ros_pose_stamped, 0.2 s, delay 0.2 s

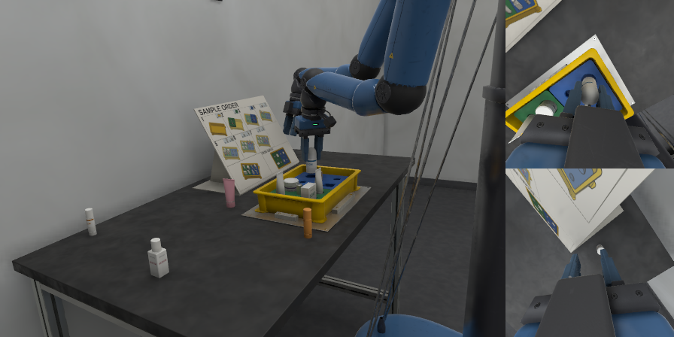R 513 -485 895, 22 25 -94, 74 -68 -1, 40. L 369 -119 889, 9 -15 -98, -87 -50 0, 30. Base. Camera 181 1010 1167, 31 -92 -26, -95 -30 -6
right_pose: {position: {x: 0.5132, y: -0.4853, z: 0.8948}, orientation: {x: -0.903, y: -0.395, z: -0.152, w: 0.071}}
right_gripper: {position: 0.0398}
left_pose: {position: {x: 0.3687, y: -0.1187, z: 0.8893}, orientation: {x: 0.862, y: -0.499, z: 0.076, w: 0.045}}
left_gripper: {position: 0.0304}
base: {forward: 0.0000, left: 0.0000, turn_left: 0.000}

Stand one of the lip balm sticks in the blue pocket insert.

right_pose: {position: {x: 0.5342, y: -0.4969, z: 0.8776}, orientation: {x: -0.911, y: -0.374, z: -0.161, w: 0.067}}
left_pose: {position: {x: 0.3687, y: -0.1189, z: 0.8891}, orientation: {x: 0.862, y: -0.499, z: 0.076, w: 0.045}}
left_gripper: {position: 0.0000}
base: {forward: 0.0001, left: 0.0000, turn_left: 0.000}
